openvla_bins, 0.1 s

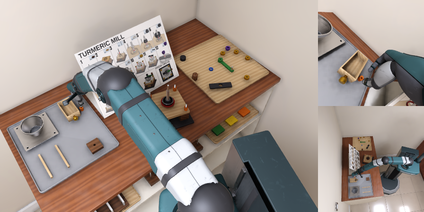R -342 -20 1244, 2 62 78, -60 -62 51, 13, tips 15 27 125, 15 66 125, 7 43 74. Base. Camera 1029, -1 -62 -78

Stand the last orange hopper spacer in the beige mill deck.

128 128 129 128 128 128 34 128 128 128 128 128 128 128 128 128 128 128 128
